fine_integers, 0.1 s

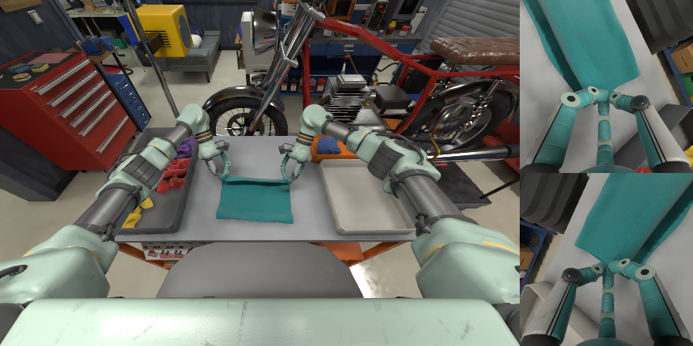R 500 -117 977, -49 27 -83, 86 1 -50, 4, tips 0 -6 146, 11 6 145, -8 8 146. L 518 154 974, -49 -31 -82, -86 2 50, 0, tips 0 5 146, 7 1 141, -7 -9 144. Base. Head 0 52. Camera 104 0 1532, 61 0 -79, 0 -100 0
50031,-11691,97746,-18724,-17589,2371,418,0,-602,14621,1127,592,14524,-815,814,14593,51754,15422,97402,18512,-17429,-2023,0,0,480,14586,678,72,14136,-685,-879,14446,0,0,0,0,9067

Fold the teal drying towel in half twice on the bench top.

47459,-11883,101924,-18643,-17466,2536,1668,0,1536,13233,-1255,-732,12766,1653,-996,12605,49393,15529,101663,18435,-17305,-2189,1327,0,-1485,13292,-1027,572,12976,1468,895,12715,-1,0,-1,-10,9068
